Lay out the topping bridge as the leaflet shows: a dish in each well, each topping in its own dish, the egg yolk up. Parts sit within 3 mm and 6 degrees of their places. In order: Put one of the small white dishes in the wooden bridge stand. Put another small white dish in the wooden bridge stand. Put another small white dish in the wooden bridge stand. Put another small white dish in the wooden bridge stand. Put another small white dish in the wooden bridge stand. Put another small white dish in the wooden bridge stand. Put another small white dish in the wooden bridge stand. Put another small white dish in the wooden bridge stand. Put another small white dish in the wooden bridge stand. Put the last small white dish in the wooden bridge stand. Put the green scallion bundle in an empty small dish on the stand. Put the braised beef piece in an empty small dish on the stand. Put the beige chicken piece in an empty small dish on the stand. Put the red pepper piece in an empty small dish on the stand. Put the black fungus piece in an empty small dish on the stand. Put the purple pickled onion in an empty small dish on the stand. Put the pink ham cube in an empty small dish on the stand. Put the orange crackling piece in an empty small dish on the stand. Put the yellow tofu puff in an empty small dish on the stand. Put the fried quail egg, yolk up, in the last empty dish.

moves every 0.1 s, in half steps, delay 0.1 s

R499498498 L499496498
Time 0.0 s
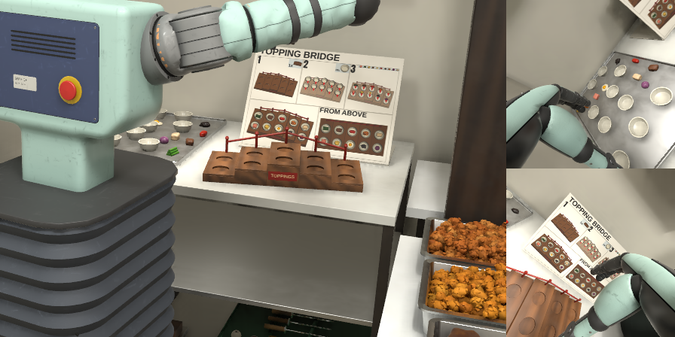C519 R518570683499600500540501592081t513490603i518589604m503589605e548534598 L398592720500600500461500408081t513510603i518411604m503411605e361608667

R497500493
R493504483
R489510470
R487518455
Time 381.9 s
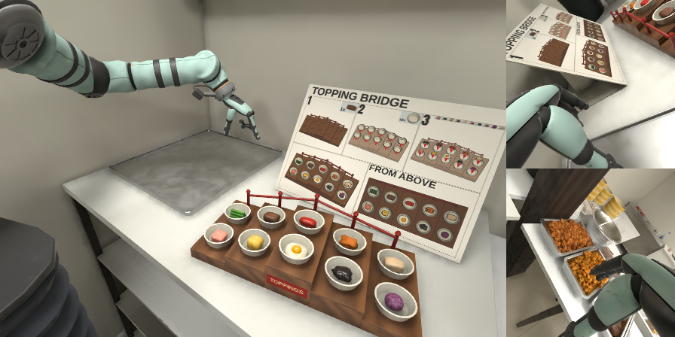C528 R473527209499600501596501471081t513490603i518589604m503589605e406479156 L494567426500600500404500527059t513510603i513413604m506464562e403525412

hold
hold
hold
hold
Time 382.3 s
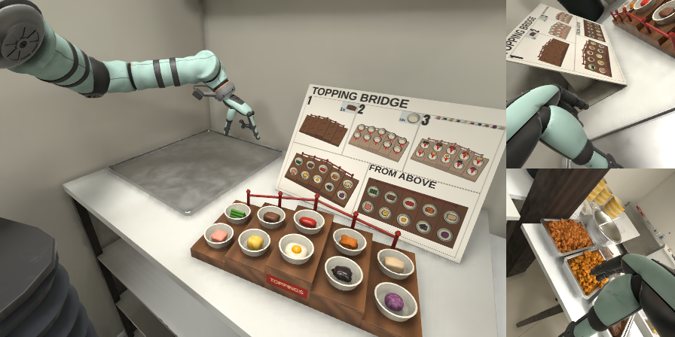C528 R473527209499600501596501471081t513490603i518589604m503589605e406479156 L494567426500600500404500527059t513510603i513413604m506464562e403525412

hold
hold
hold
hold
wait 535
done
